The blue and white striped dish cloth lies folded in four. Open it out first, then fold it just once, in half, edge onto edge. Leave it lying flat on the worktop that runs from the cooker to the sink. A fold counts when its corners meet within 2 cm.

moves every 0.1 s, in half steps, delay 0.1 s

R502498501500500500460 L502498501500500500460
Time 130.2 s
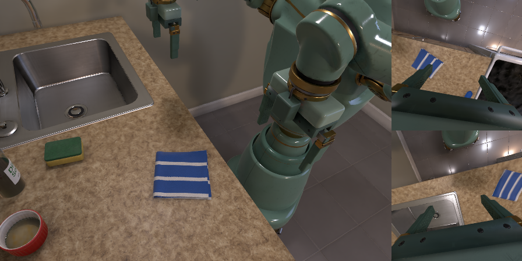C548 R484603424499600500546500411110e504564491 L546593329500600499547499412110e615559320

R509502476498502506460 L497506497498502506460
R522508438494508515460 L486518491492502514460
R530514411491510522460 L484526485490504522460
R533514403489510524460 L484528485489504524460
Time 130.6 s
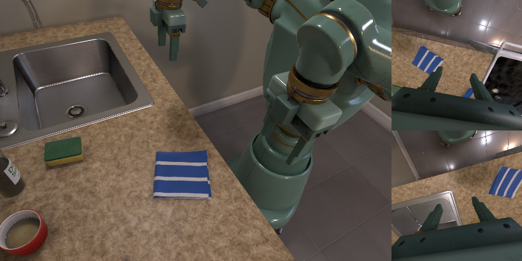C548 R487604415492600498543501410056e504564487 L544596328493600496546499411050e616561318

R534512406489510524485 L484524485489504524500
R533512408489512524500 L482520487489506524500
R534512406489512524500 L482522487490506522500
R535514404489510524500 L483522487490504522500
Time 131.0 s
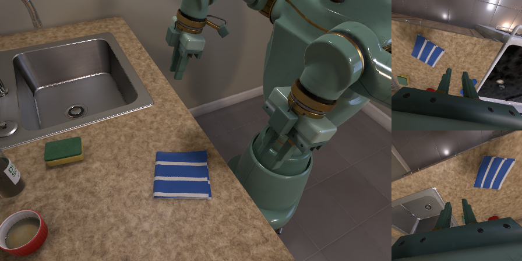C548 R494608394474596492535502406025e508563472 L540601324476596488542500409025e620569314

R537514405489510524500 L483522487489504524500
R538512405489510524500 L483522487489504524500
R528508432491508518500 L488516491494504517500
R514504469
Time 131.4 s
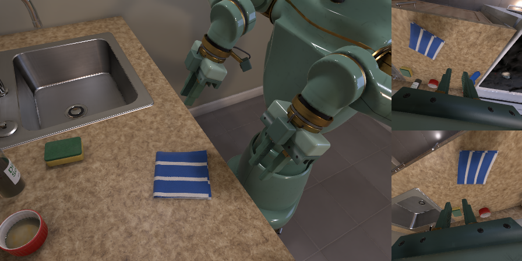C548 R501611374458590489528501404025e517563454 L536607322460590482540499408025e624576311

R501498496497500503500
R499498502 L499498504
L500500500499500502500
R500504500e494512500 L502508494
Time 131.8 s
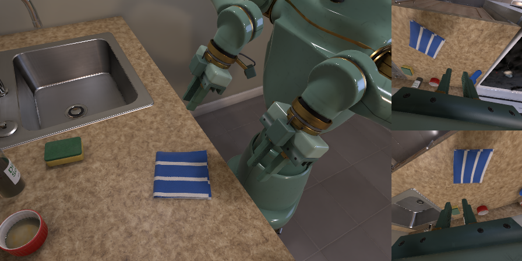C548 R502611372456589488527500404025e519563451 L535607322458589482539500408025e625577311

R496518500e491520501 L502520494500500500500e496528494
R496536500e491530496 L499534497501500498500e490550492
R496548500503500499500e487540495 L498548499e487560489
R498554499e484542496 L498556499e492562488
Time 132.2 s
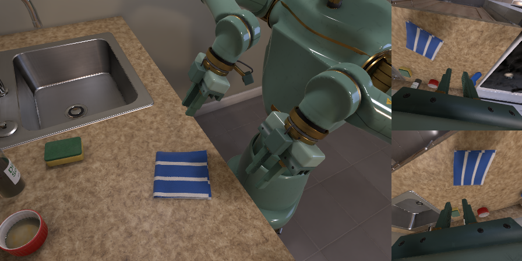C548 R501617372456589488527500404025e517567450 L535613321459589482539500408025e625583310

R500544500500500500500e488532498 L500546500e493550491
R501538503e489528500 L502538501e495546492
R501540503e487532499 L502538501e493550491
R500540500e488532498 L499542502e491554490
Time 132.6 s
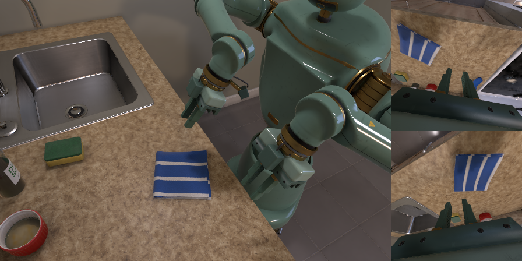C548 R501627372456589488527501404025e514575450 L535623320459589482539500408025e623595308

R502540501e488530498 L502542501e491554490
R504534501e492524499 L504536501e493548491
R505522504e496516500 L503522503e492542493
R503506503499500502500e501502503 L503504503e493524495
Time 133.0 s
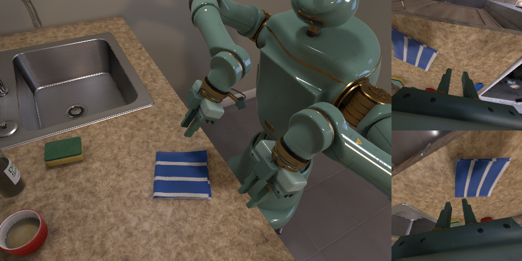C548 R501636372456589488527500404025e512581449 L535632320459589482539500408025e622607306

hold
hold
hold
L500502500500500500500
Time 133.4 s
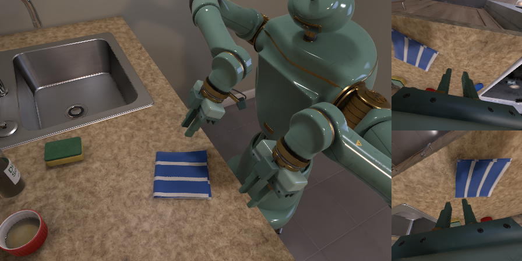C548 R502635372455589488527500404025e512581450 L536632321458589482539500408025e621609305

R502506494
R507528471501506498500
R511554444501512496500
R509564437500514494500
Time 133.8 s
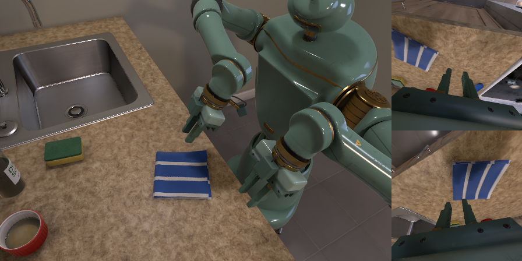C548 R502640368456589490524501403025e513583446 L536632321458589482539500408025e621610305

R507560447500514494500
R506550468500512496500
R504542484499508497500
R502534494
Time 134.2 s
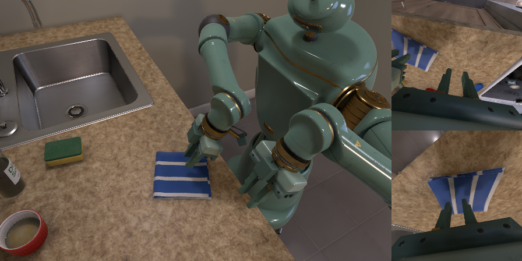C548 R504652358459591495514501401025e520594433 L536632321458589482539500408025e621610305

R499524502500498500500
R492512514500488500500
R487502529498478499500
R477500545498474499500
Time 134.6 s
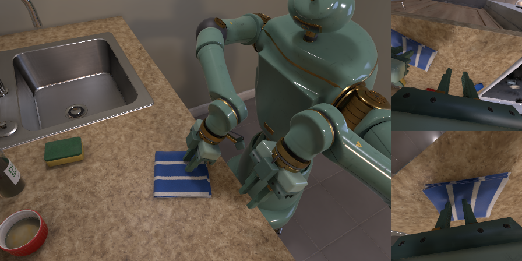C548 R503656360460591492520500402025e518597434 L536632320458589482539500408025e621610305

R469500552500472500500
R470504555502470501500
R474506552500472500500
R480502542500476500500
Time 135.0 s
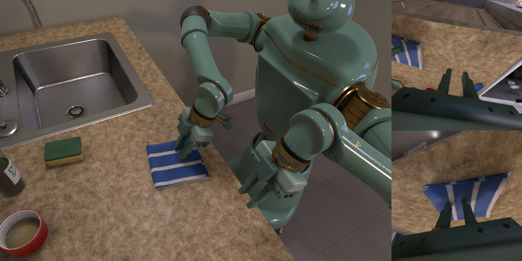C548 R497656370462591483540500409025e506595448 L536632321458589482539500408025e621610305

R487498527503480499500
R499478508503488499500
R514456492
R532452478
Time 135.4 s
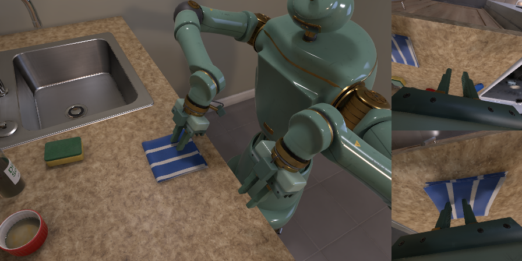C548 R495653375465591479551500414025e501596457 L535632321458589482539500408025e621610305

R548462465
R564476450
R573486444
R551492462 L502500501
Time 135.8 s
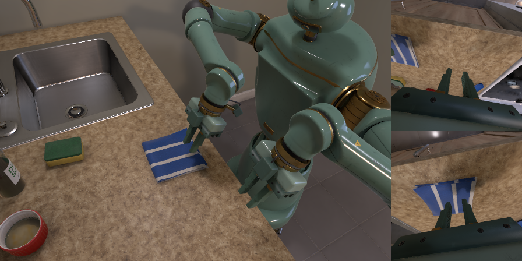C548 R506647366465591480551500414025e507591449 L536632321458589482539500408025e621610305

R520496488
hold
hold
hold
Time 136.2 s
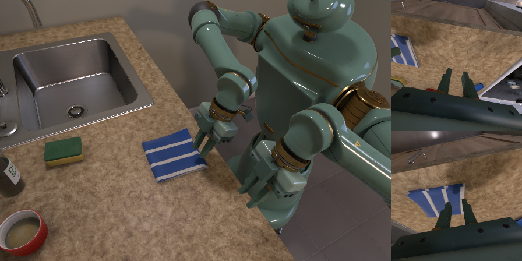C548 R511646363465591479551500414025e512590443 L536632321458589482539500408025e621610305

hold
R501522498500502500500
R500544494
R500544494500502500500
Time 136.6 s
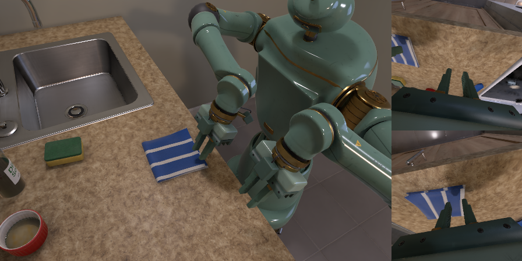C548 R511649362465591480550500414025e512591443 L536632321458589482539500408025e621610305

R499532497
R499522502
R501516503
R499508502
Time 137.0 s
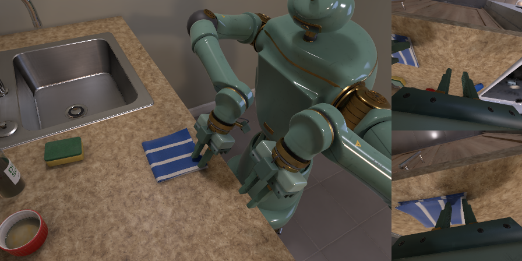C548 R510656361465591480550500413025e511595441 L536632321458589482539500408025e621610305

hold
hold
R499504502500502500497
R499504502500502500496
hold
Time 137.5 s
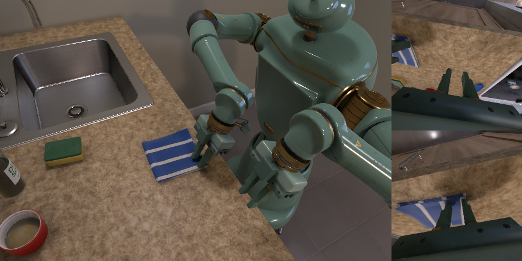C548 R510656362464591480549500413023e511595441 L536632321458589482539500408025e621610305

R500504500500500500497
hold
R499504502502498501497
hold
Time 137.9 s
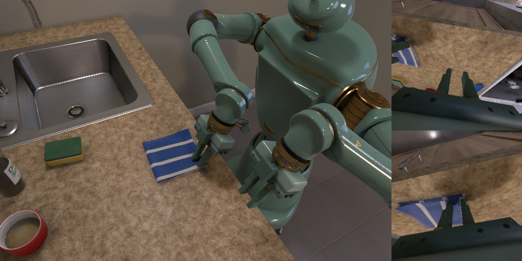C548 R510656361464591479549499413019e511595441 L536632321458589482539500408025e621610305

R501504503500500500497
hold
R499504502503500499497
R500504500503500499500
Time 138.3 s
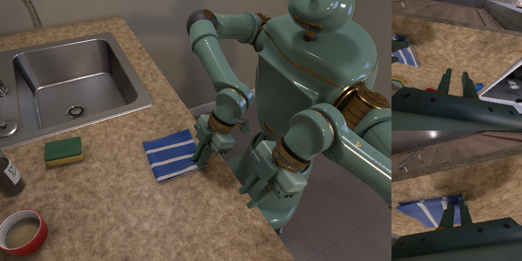C548 R510656362464591479549499413014e511595442 L536632321458589482539500408025e621610305

R500504500500500500497
hold
R499504502500500500497
hold
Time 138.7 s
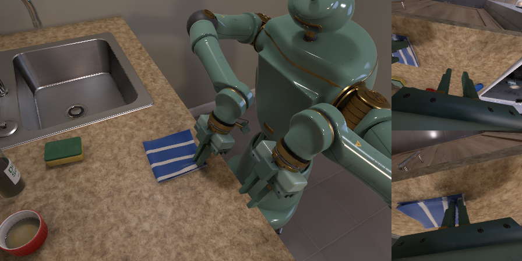C548 R510656361464591479549500413008e511595441 L536632321458589482539500408025e621610305

hold
R499500502
R492482503
R484462507
R479450511
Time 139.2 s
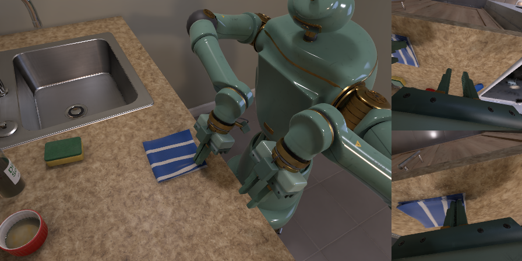C548 R510655362464591479549500413002e511595442 L536632321458589482539500408025e621610305

R473450515 L497500507
R460454527 L483506534501504498500
R448456540 L465512564502506494500
R443462549 L450518581502506494500
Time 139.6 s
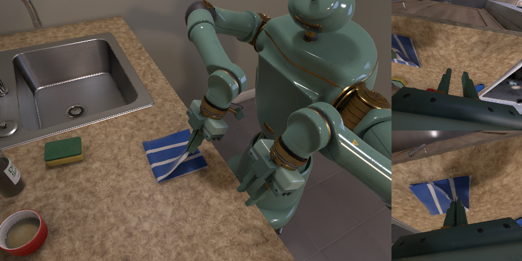C548 R503645365464591479549500413002e509590447 L534633323458589483538500407025e619609305

R444472551 L441522587501506496500
R455486551 L444524584501504496500
R462494550 L451526584
R469498546 L457528580
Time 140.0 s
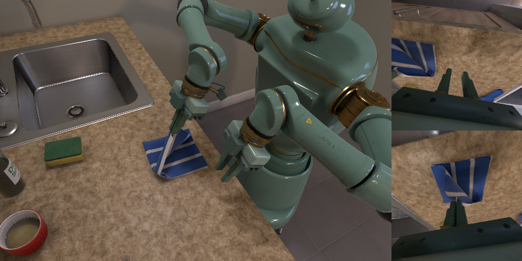C548 R492639376465591479550499413002e503588459 L523638341462591485535499406025e601606309

R476498540 L459532574
R481496533 L458534570
R483496528 L460532564
R491496518 L476520540
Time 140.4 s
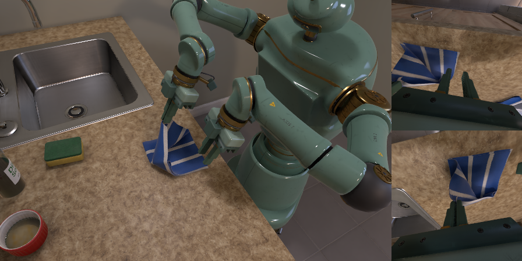C548 R486638385464591479550499413002e499588468 L513645358462591485535499406025e585606316

L493506512
R503498499502500501500
hold
L502498501500502500500
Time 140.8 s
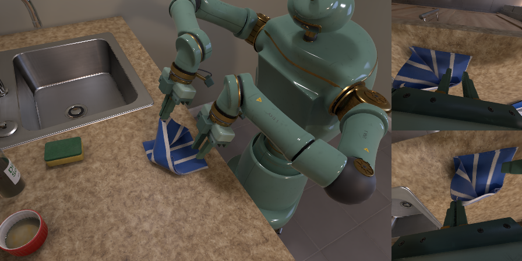C548 R485638387464591480549500413002e498588470 L510647363462591486534500406025e581607318

hold
hold
L500500500
hold
